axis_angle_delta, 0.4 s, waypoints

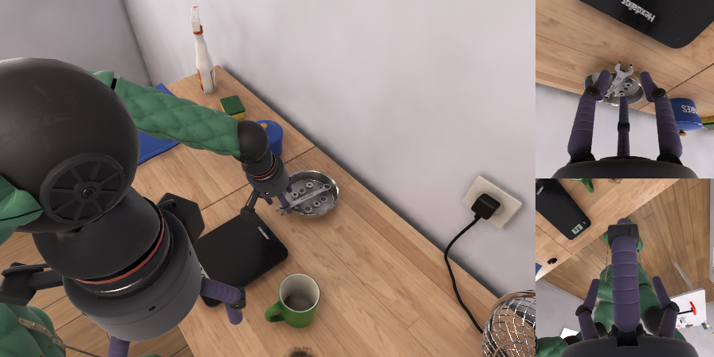R 424 -255 391, 0 0 -100, 0 -100 0, 102. L 741 -1 79, 31 0 -95, -73 64 -24, 51. Camera 444 -408 738, 35 55 -76, 81 -58 -4

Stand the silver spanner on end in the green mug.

right position: 0.0 0.0 0.0; rotation: -0.75 -0.66 -0.03 0.1
left position: 1.2 0.0 -3.8; rotation: 0.17 0.73 -0.66 0.8
